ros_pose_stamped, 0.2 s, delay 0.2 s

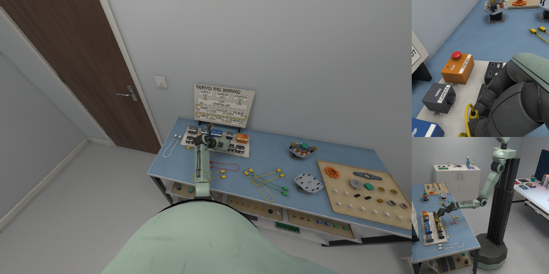R 696 -210 77, 63 -17 -76, -38 -92 -11, 2, tips 19 41 148, 21 69 150, 8 54 76, -14 52 67. Base. Head -8 50. Camera 106 -10 854, 64 -9 -76, -13 -99 0
pose: {position: {x: 0.6961, y: -0.2105, z: 0.0770}, orientation: {x: 0.916, y: -0.200, z: 0.349, w: 0.017}}
gripper: {position: 0.0019}
thumb: {thumb_x: 0.0193, thumb_y: 0.0405, thumb_z: 0.1480}
index: {index_x: 0.0215, index_y: 0.0693, index_z: 0.1502}
middle: {middle_x: 0.0084, middle_y: 0.0537, middle_z: 0.0758}
ring: {ring_x: -0.0136, ring_y: 0.0521, ring_z: 0.0669}
base: {forward: 0.0000, left: 0.0000, turn_left: 0.000}
head: {pan: -0.133, tilt: 0.869}

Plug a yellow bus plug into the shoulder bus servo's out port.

pose: {position: {x: 0.6985, y: -0.2072, z: 0.0618}, orientation: {x: 0.919, y: -0.195, z: 0.341, w: 0.030}}
gripper: {position: 0.0000}
thumb: {thumb_x: 0.0223, thumb_y: 0.0715, thumb_z: 0.1360}
index: {index_x: 0.0275, index_y: 0.0373, index_z: 0.1352}
middle: {middle_x: 0.0084, middle_y: 0.0529, middle_z: 0.0764}
ring: {ring_x: -0.0136, ring_y: 0.0521, ring_z: 0.0678}
head: {pan: -0.131, tilt: 0.869}
